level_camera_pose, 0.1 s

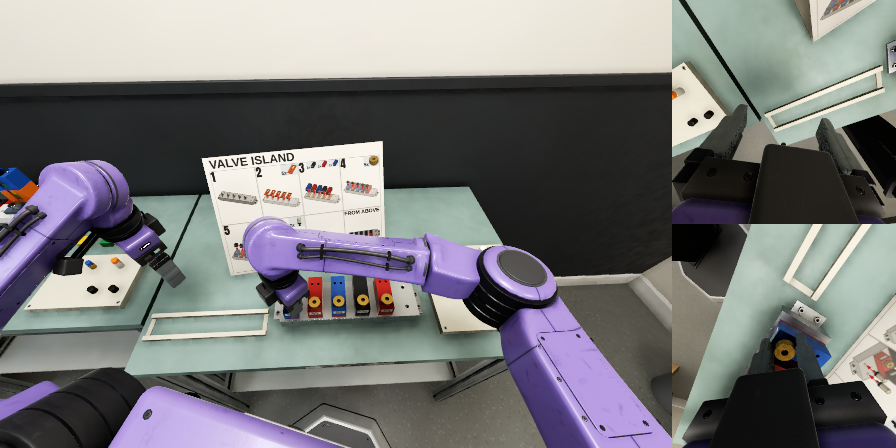R -98 522 235, 0 100 0, -70 0 71, 31. L -359 454 282, 0 100 0, 84 0 -54, 92. Base. Head 14 49. Camera 602, 0 75 66, 100 0 0
R476631309500600500430500571031 L410613321500600500584500446092 B500500500 E500500

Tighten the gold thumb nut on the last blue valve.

R475631309500600500402500518031
